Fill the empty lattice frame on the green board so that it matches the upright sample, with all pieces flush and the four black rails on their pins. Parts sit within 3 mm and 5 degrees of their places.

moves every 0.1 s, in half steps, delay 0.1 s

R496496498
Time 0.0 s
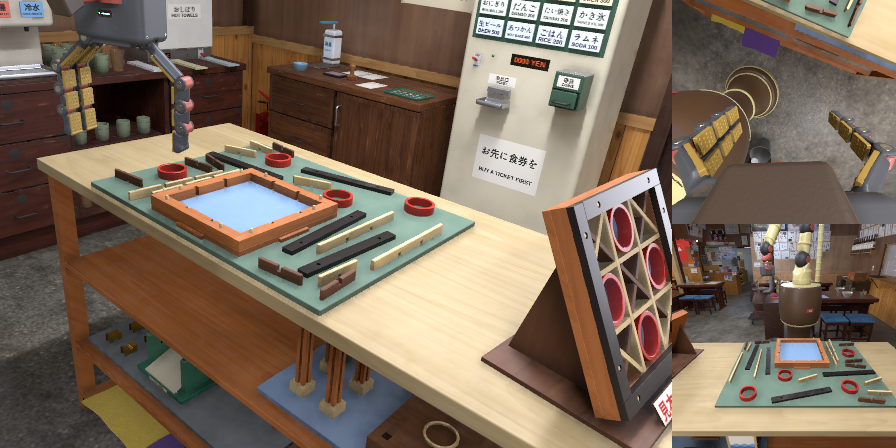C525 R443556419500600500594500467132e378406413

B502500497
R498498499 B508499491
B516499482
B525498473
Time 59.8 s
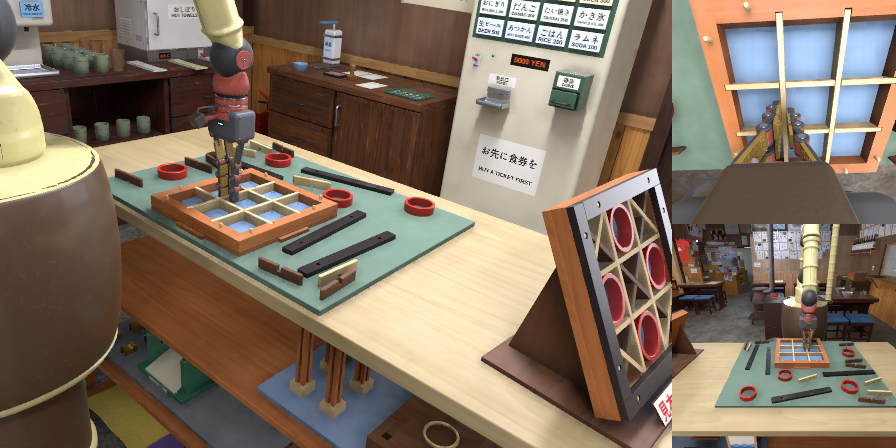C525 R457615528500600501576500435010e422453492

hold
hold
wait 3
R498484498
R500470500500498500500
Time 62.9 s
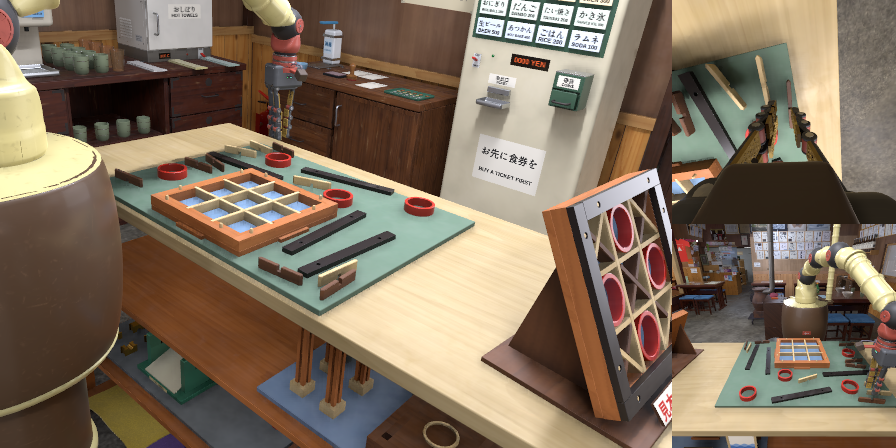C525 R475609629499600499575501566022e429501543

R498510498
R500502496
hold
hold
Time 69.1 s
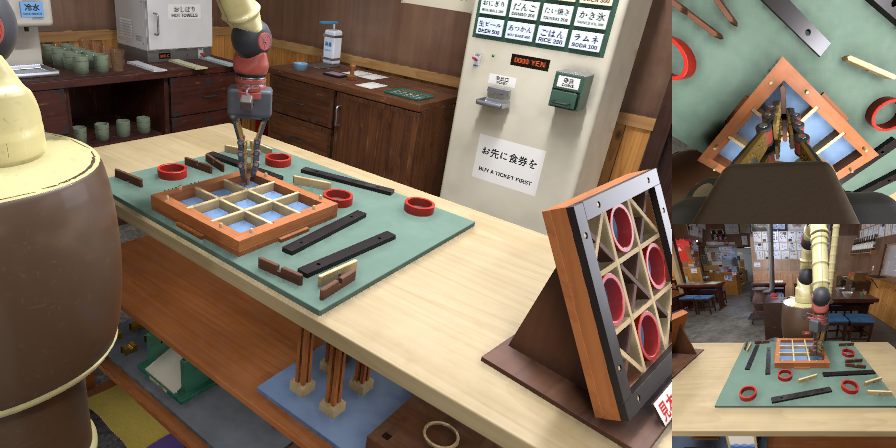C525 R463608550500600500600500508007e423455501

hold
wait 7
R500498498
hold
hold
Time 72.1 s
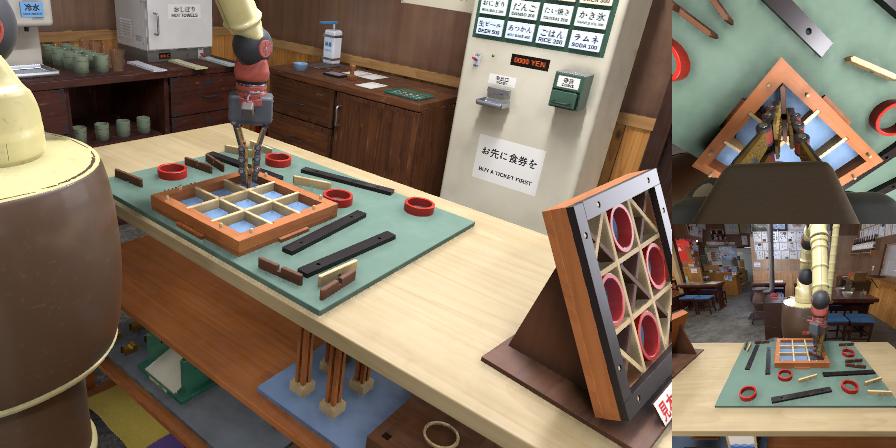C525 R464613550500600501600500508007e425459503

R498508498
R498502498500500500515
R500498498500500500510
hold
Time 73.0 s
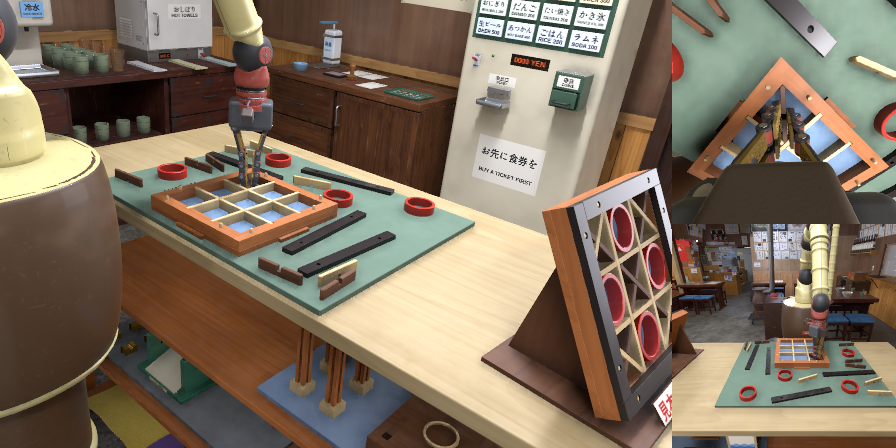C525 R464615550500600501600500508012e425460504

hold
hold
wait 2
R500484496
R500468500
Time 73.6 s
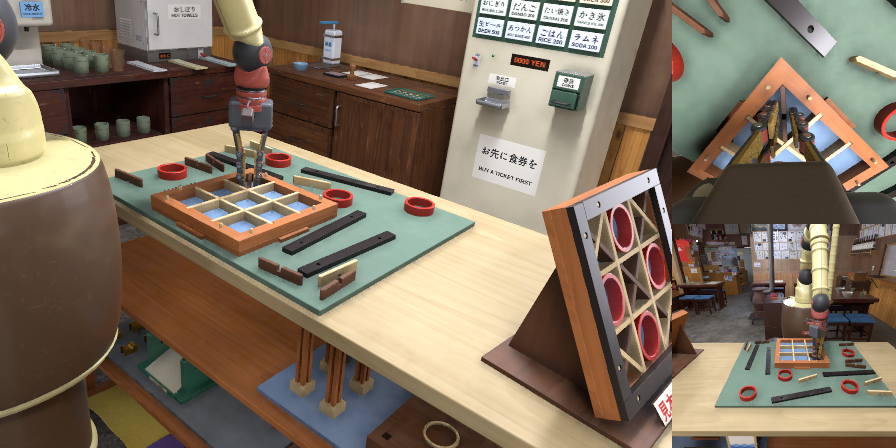C525 R464614550500600501600500508018e425459504

R500450516500496500500
R497446534500490500505
R498462568500482500500
R497484598500474500500
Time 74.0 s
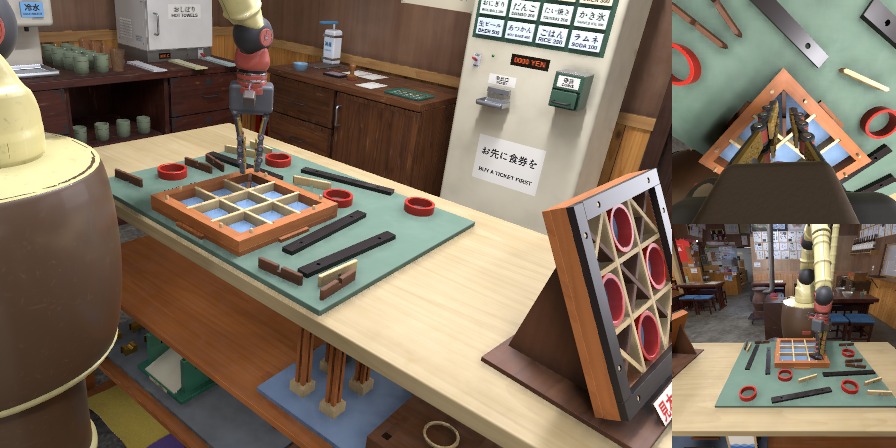C525 R463605561500600501599500517018e422456504

R497498612500470500500
R497498614502470500500
R497496610502470500500
R495496608502470500500
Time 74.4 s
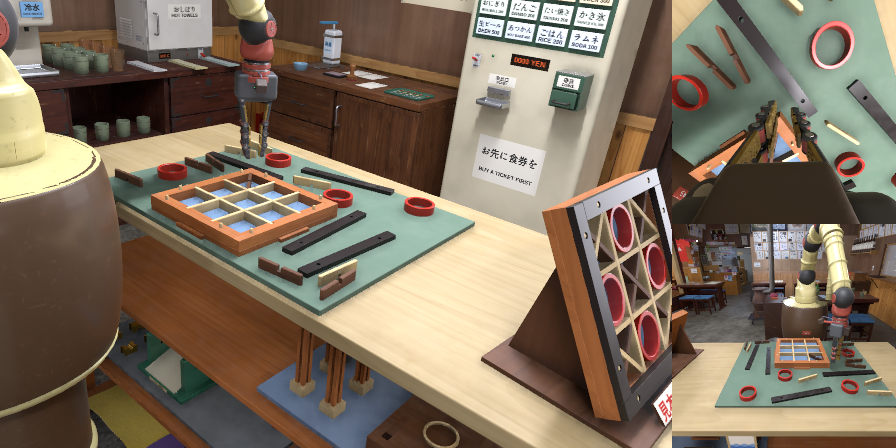C525 R463605582500600500593500536023e422464517

R497496610502468500500
R497496610502468500500
R497496612502470500500
R497498610504470500500
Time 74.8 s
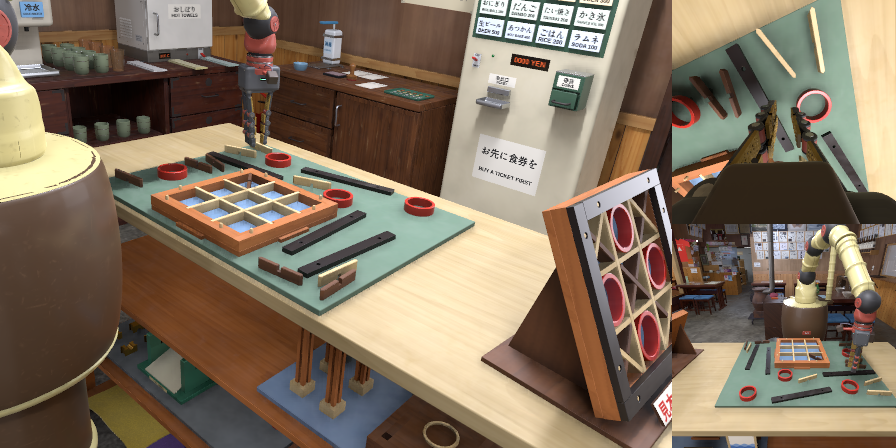C525 R462605605500600499583501556023e421475529

R495500604504472500500
R498502592502474500500
R498512572502480500500
R499524550504486500500
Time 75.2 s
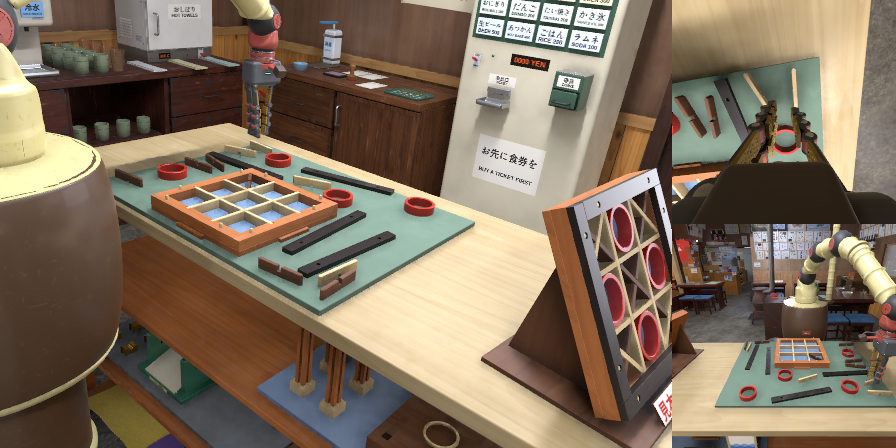C525 R461607626499600499571501570023e421489540

R499528524504492500500
R500520508
R500508500
R500502496
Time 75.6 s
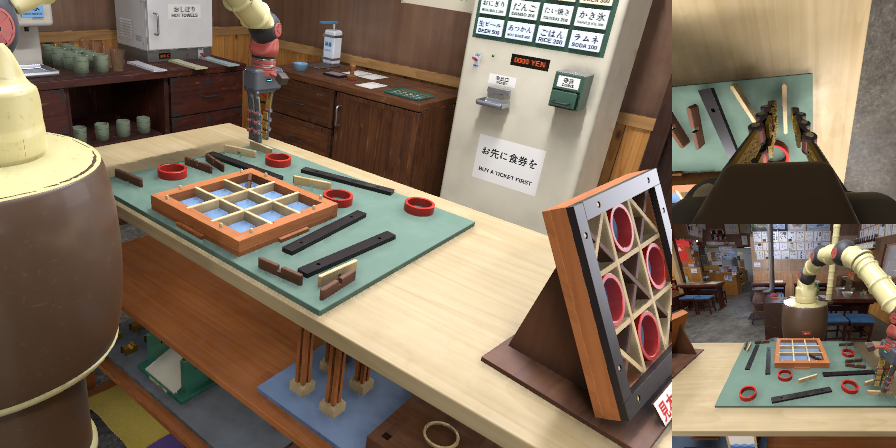C525 R461612629499600500569500573023e422495543

hold
R500498496
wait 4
R500494496
hold
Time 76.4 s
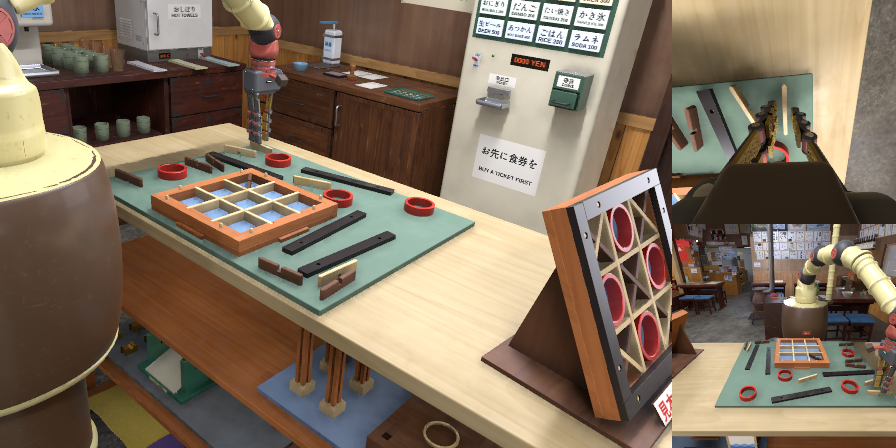C525 R461612629499600501569500572023e422495543

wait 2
R502500494
R504506494500502498500
R504512494
R502514496500502500500
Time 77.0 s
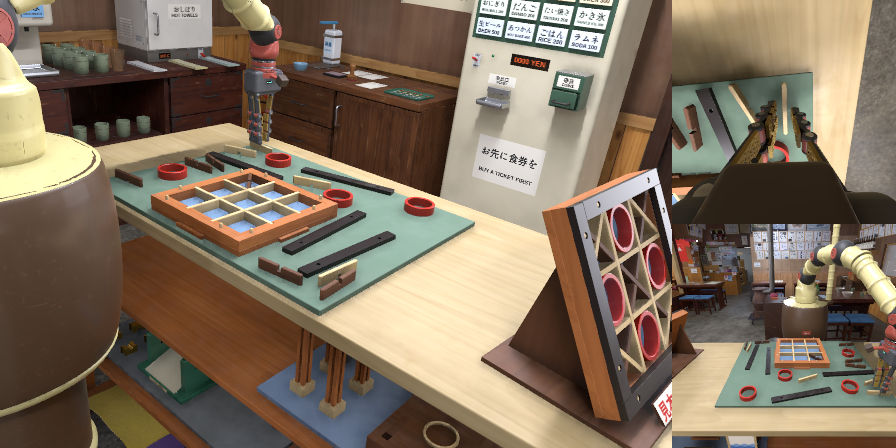C525 R461613629500600501569500572023e422496543

R500512496
R500506496
hold
Re502530506
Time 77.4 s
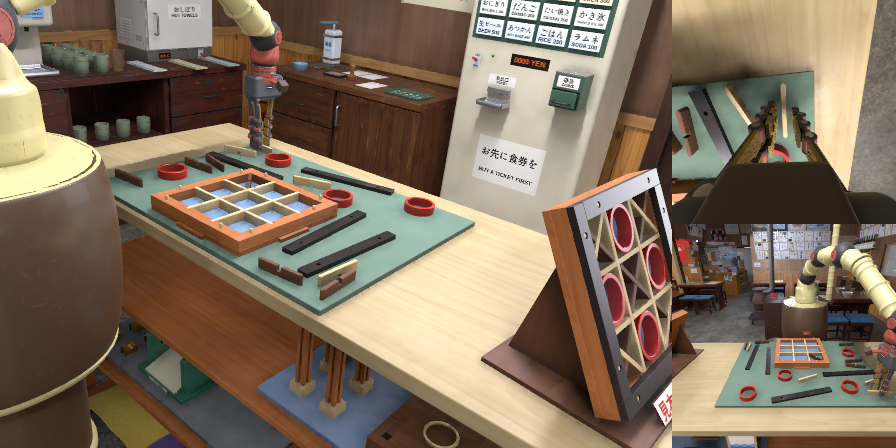C525 R461616629499600500570500572023e422497543

R498496496500500500478
hold
R500496498
hold
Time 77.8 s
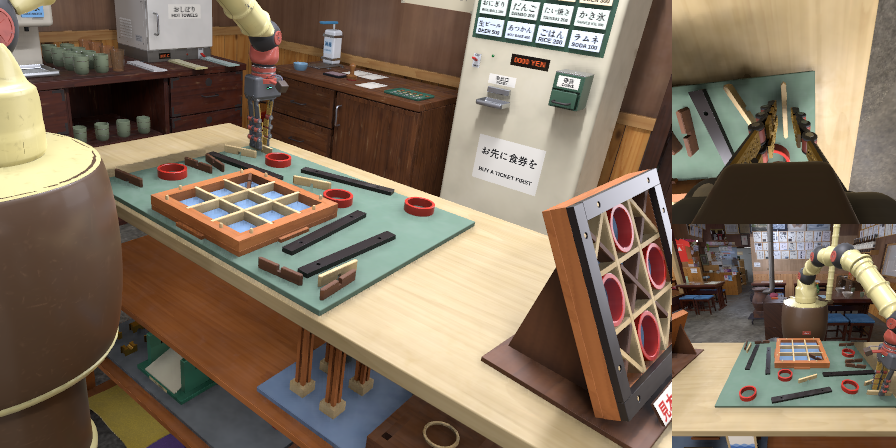C525 R461616629499600500570500572021e422498543

hold
hold
hold
hold
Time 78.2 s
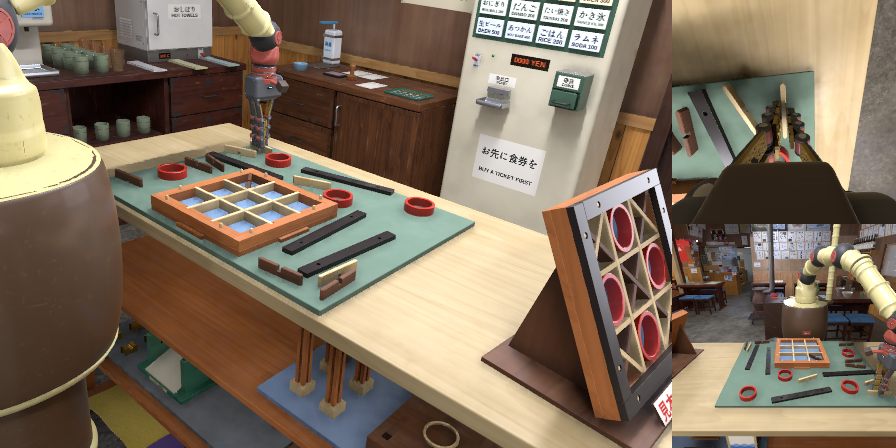C525 R461616629499600500570500572008e422498543

hold
hold
hold
hold
R500484496
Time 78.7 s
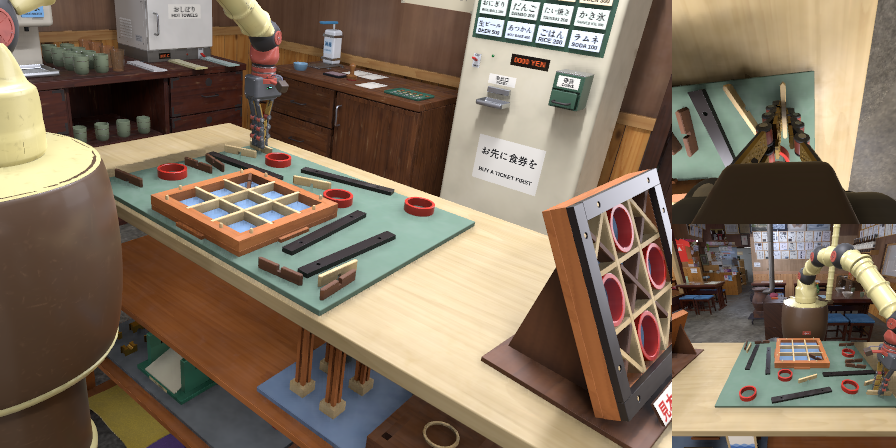C525 R461616629499600500570500572007e422498543

R500466494
R500442486500496500500
R499430468500492500500
R500442434500480500500
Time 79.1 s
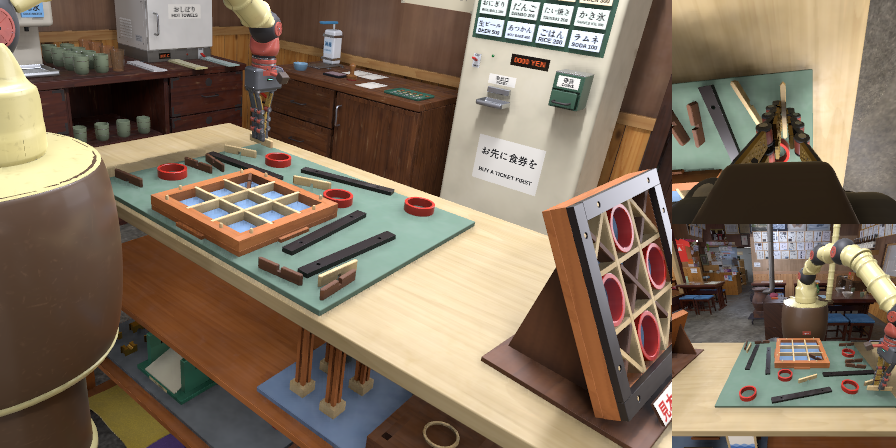C525 R461607626500600501568500573007e421490540

R503464402500470500500
R503484384498466502500
R503492382498466502500
R503498384498464500500
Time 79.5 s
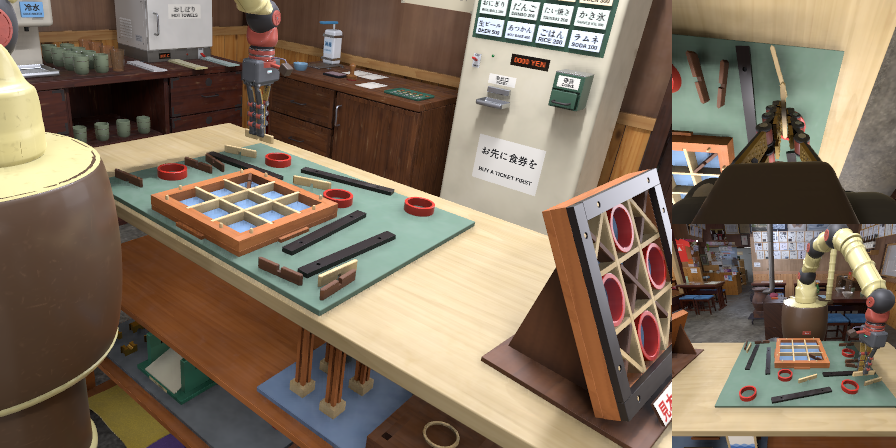C525 R462602605499600501549499587007e421473527

R503498384498464500500
R501496382496464500500
R501496382496464500500
R503496382498464500500
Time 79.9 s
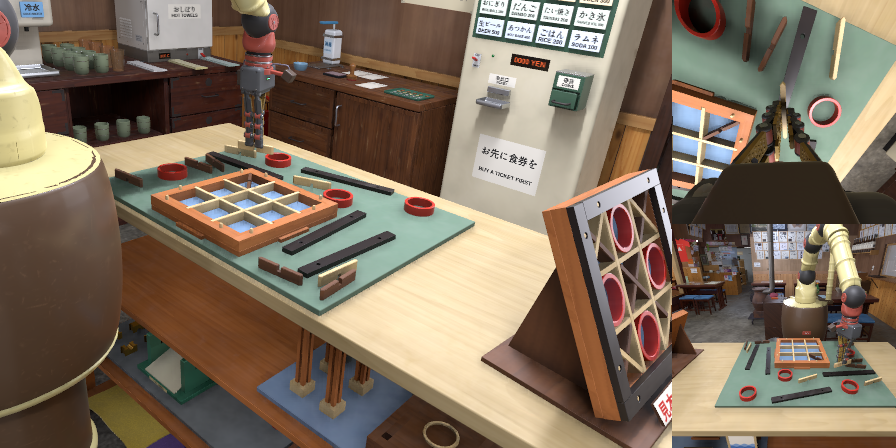C525 R463603581500600500525500597007e421463515

R503496384498464500500
R503496390498466500500
R503498398498470500500
R502504418498476502500
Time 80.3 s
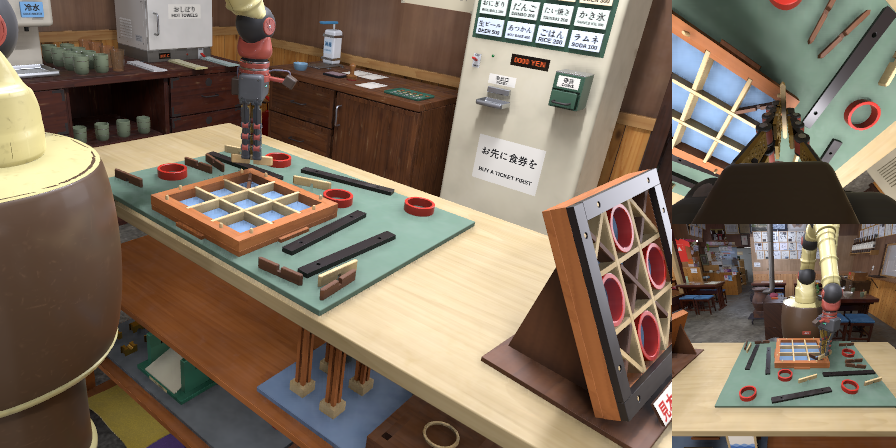C525 R464603558500600500501500600007e421455503

R500514438498482502500
R501518466498490500500
R500518486
hold
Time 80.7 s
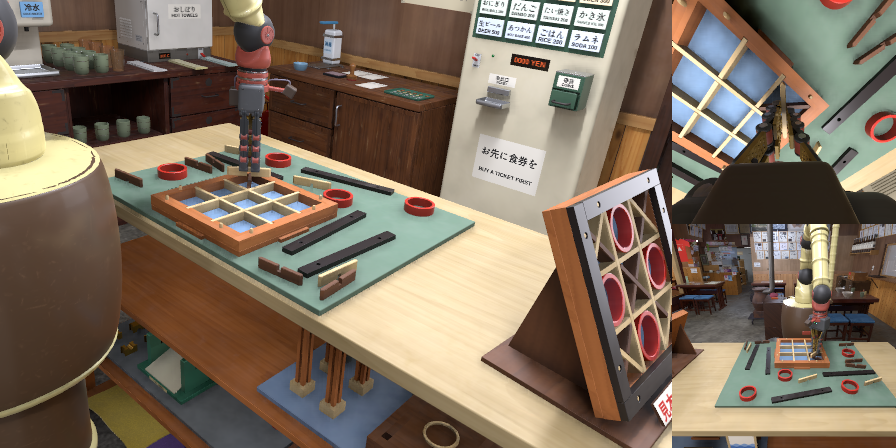C525 R464606550499600499492501600007e422455500

R500502498
R500496498
hold
hold
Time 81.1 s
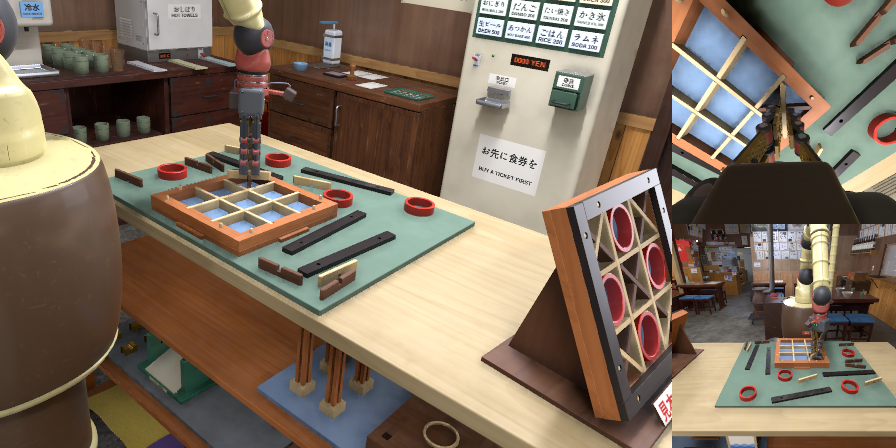C525 R464607550500600499493501600007e422456501

hold
hold
hold
hold
hold
hold
hold
hold
R500498498
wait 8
R500500498
R500504498500498500500
R500504498
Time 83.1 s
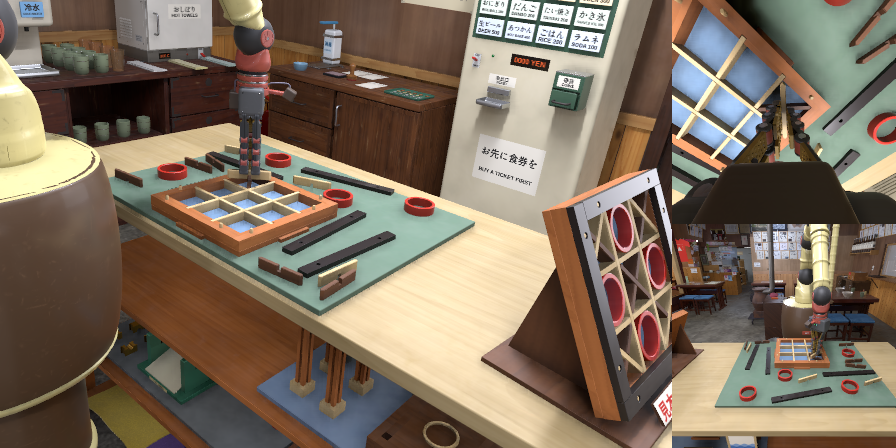C525 R464608550500600499492501600007e423456501

R500504498
R500504498
R500506496
hold
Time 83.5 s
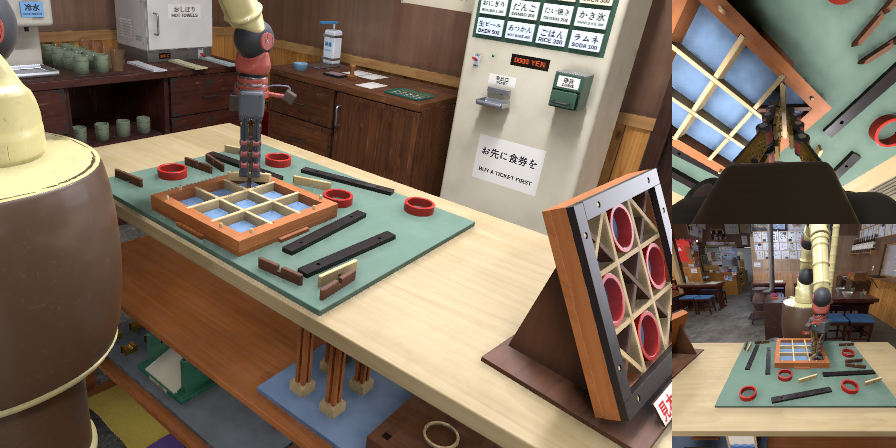C525 R464609550500600499492501600007e423457502

hold
hold
R498502498
R498510498
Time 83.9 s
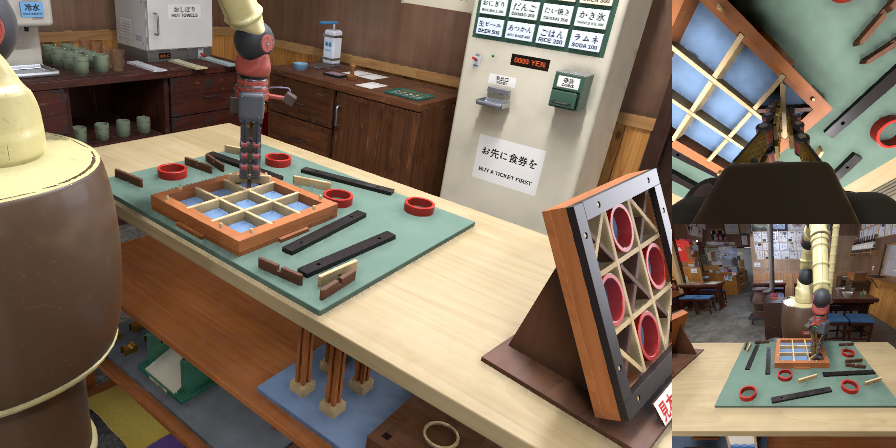C525 R464610550500600499492501600007e423457502

R500510498
hold
R500498498
hold
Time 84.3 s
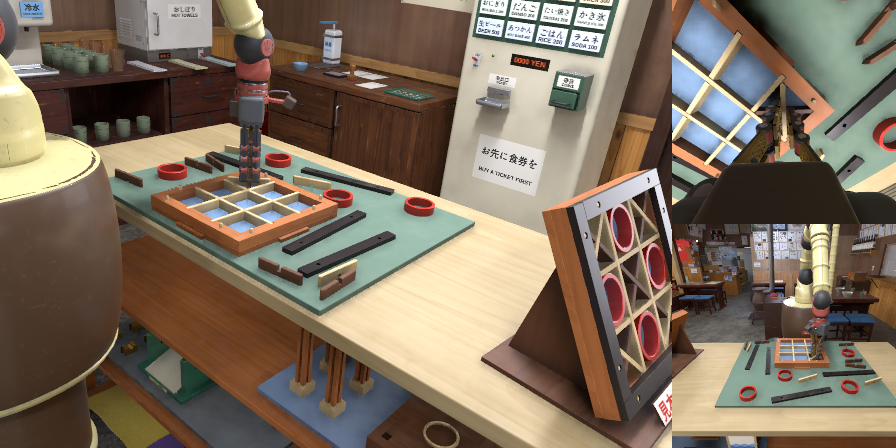C525 R464612550499600499492501600007e424458503

hold
R500498498500500500515
R500498498500500500510
hold
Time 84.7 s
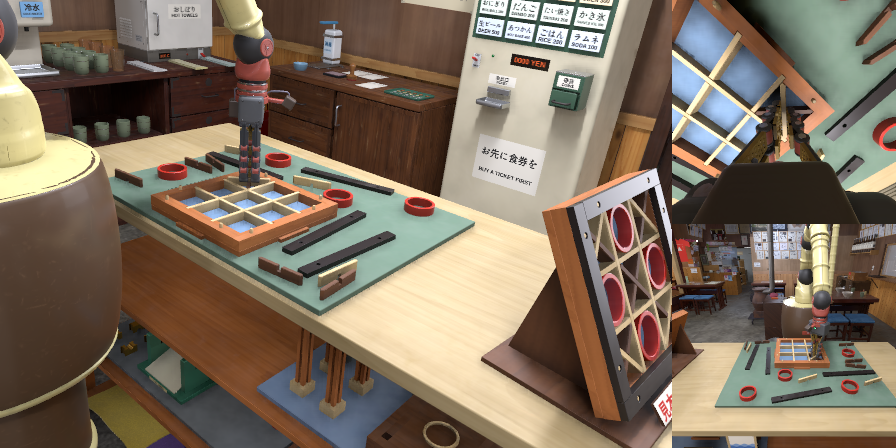C525 R464612550500600499492501600008e424458503

hold
hold
hold
hold
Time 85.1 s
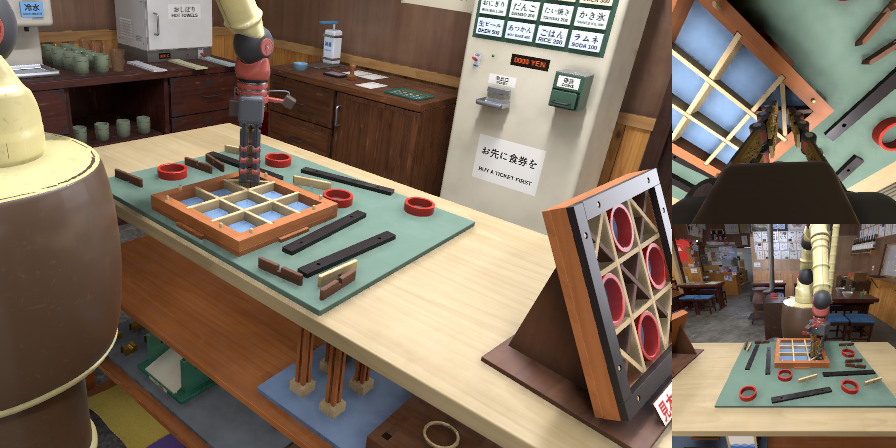C525 R464611551500600499492501600017e424458503

hold
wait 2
R500488498
R502476502500500500540
R505464524500500500540
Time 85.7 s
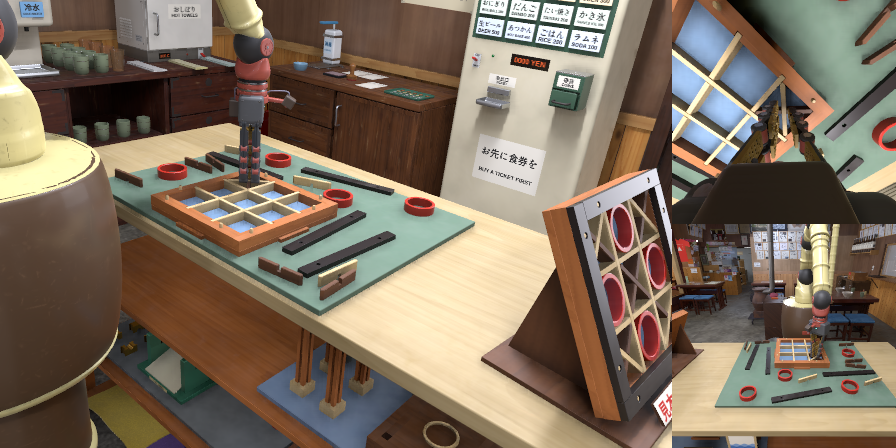C525 R464610551500600499492501600018e423457502

R511462548500500500540
R518472579500500500540
R521488597500500500540
R523498607502500500540
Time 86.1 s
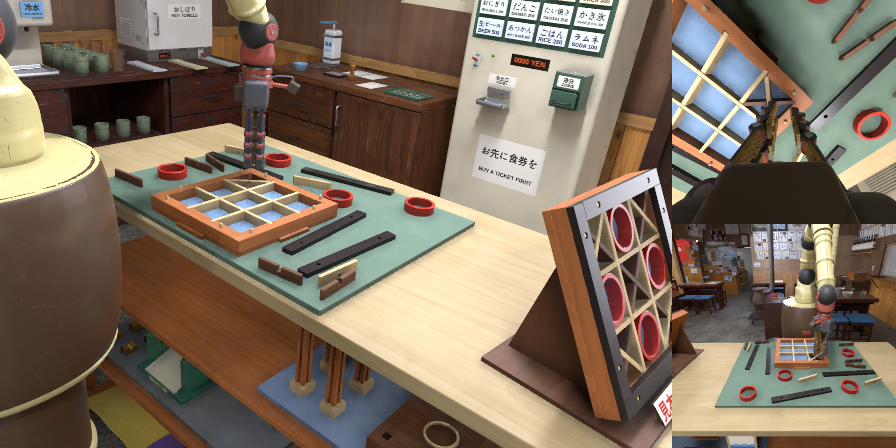C525 R467604563500600499492501600029e423460508

R523498609502500500540
R523496607502500500540
R521496605504500500533
R521502599
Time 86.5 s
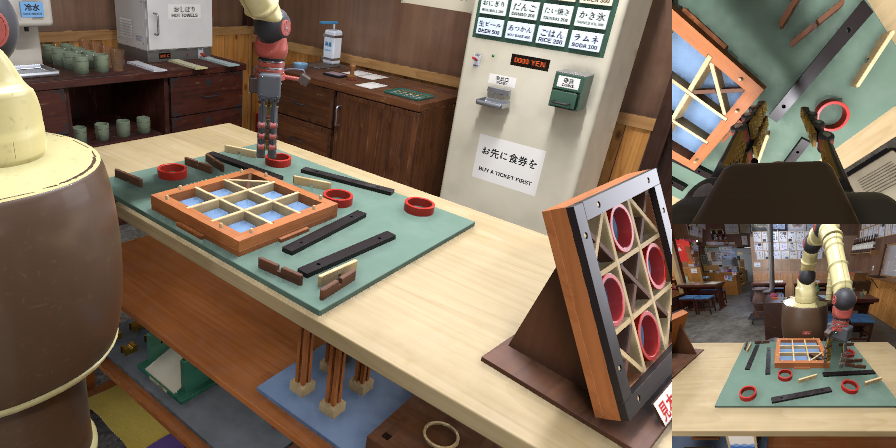C525 R471605586499600498492502600064e426470521

R520508589
R516522568
R509532544
R503530520
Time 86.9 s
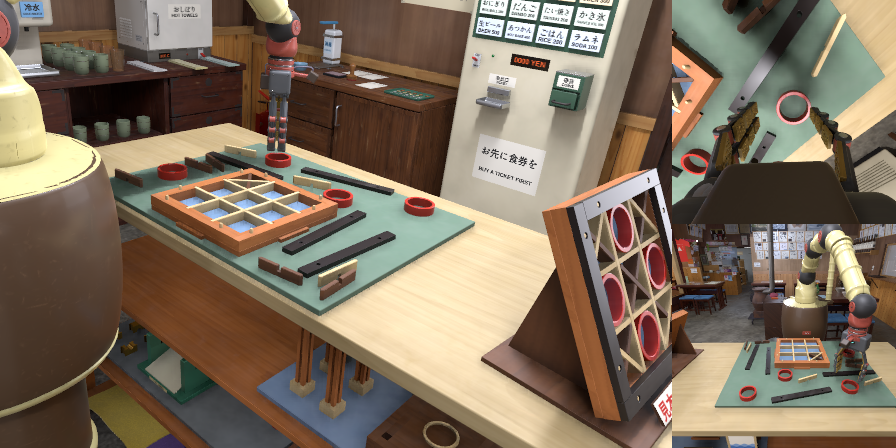C525 R475609605499600499492501600083e429482530

R502520506
R500510498
R500504496
hold
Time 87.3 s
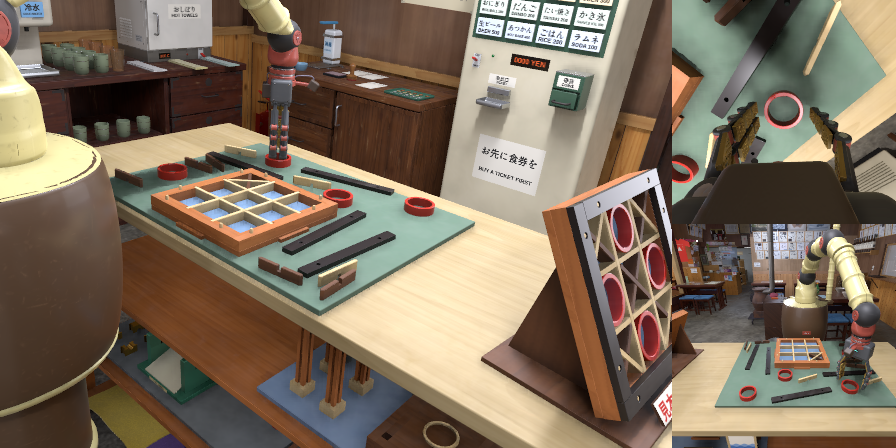C525 R475613606499600500492500600083e429485531

hold
R500502496
R502506496500500498500
R502510496
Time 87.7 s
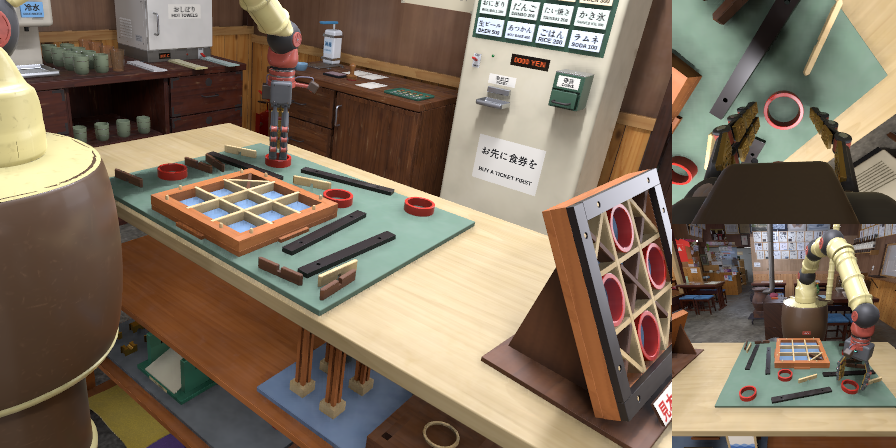C525 R475614606500600500492500600083e429485531

R500510496
R498508496
R500504496
R500500498
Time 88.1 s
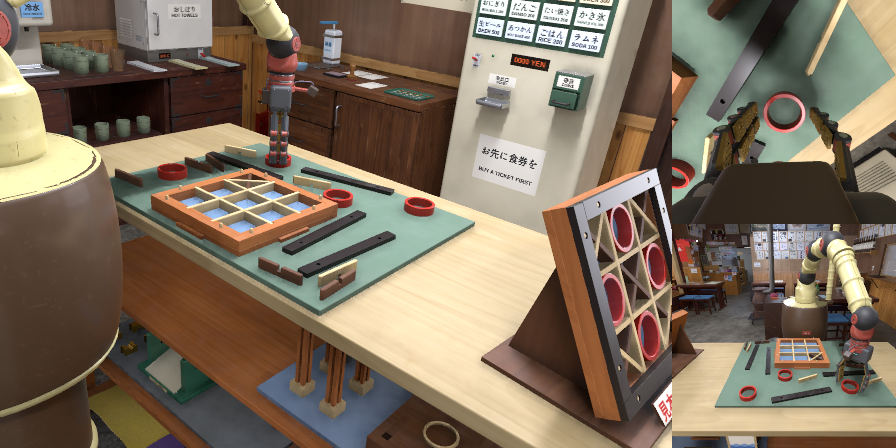C525 R475616605500600500492500600083e430486532

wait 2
R500496498500500500477
hold
R500496496
hold
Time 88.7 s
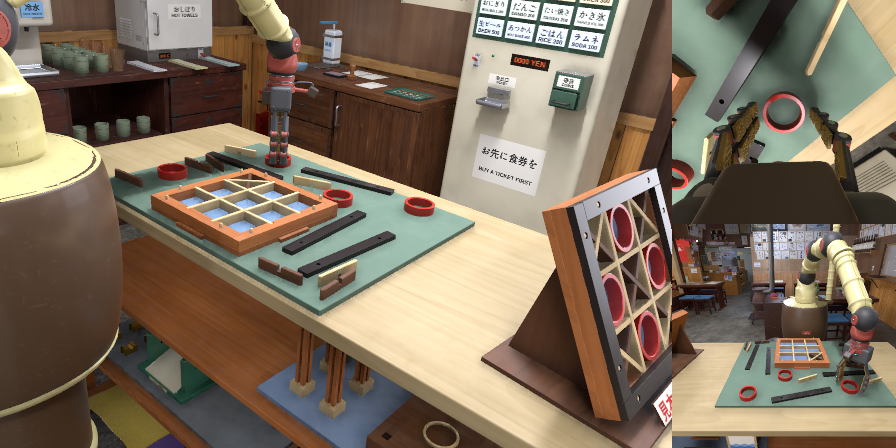C525 R475616606500600500492500600078e430487532

hold
hold
hold
hold
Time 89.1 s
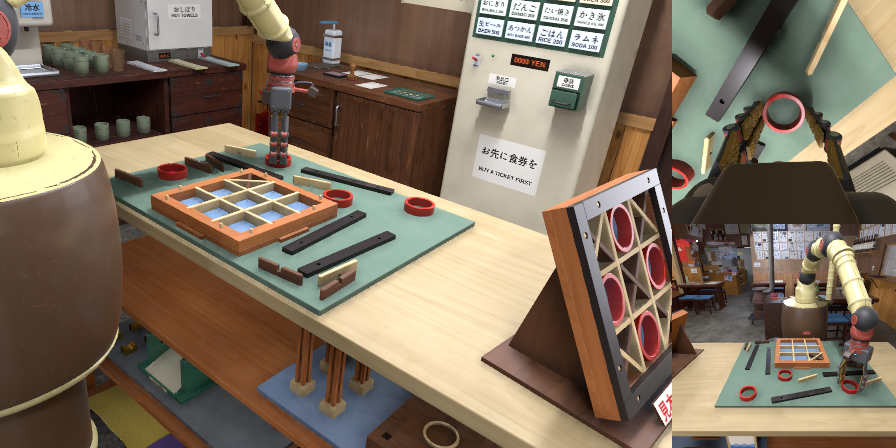C525 R475616605500600500492500600068e430487532

hold
hold
R500486498
R500470496
R500448492
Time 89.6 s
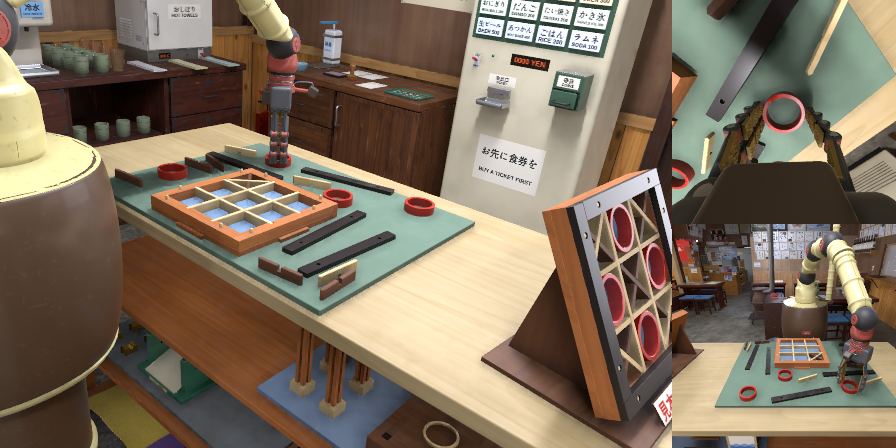C525 R475615606500600500492500600067e429485531

R499438480
R501442450
R502458418
R505476398
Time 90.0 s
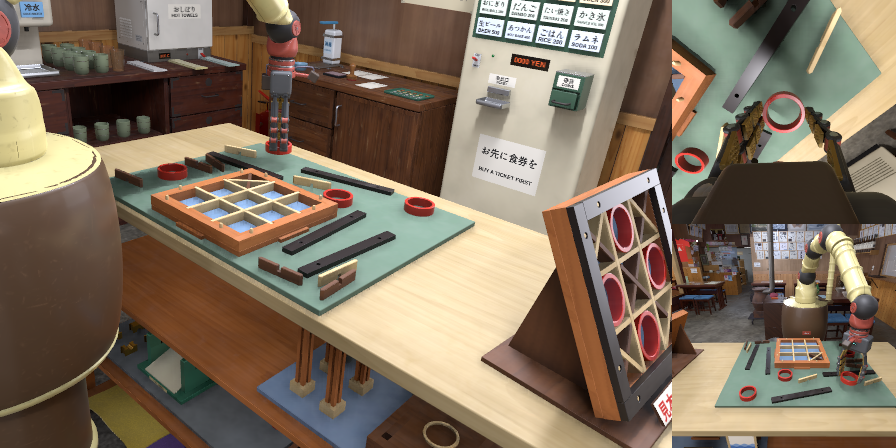C525 R476605599501600500492500600067e428473524

R505490392
R503498394
R503498396
R503496394
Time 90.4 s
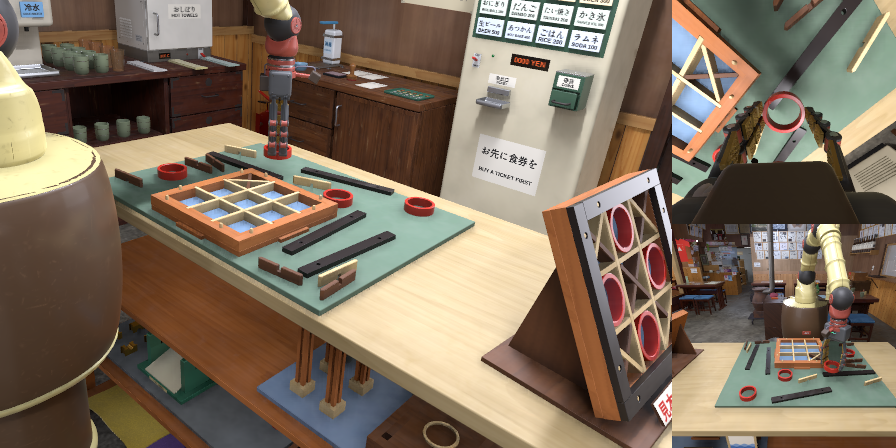C525 R477603577500600501492499600067e428464512

R503496392
R503496392
R505496394
R503498404
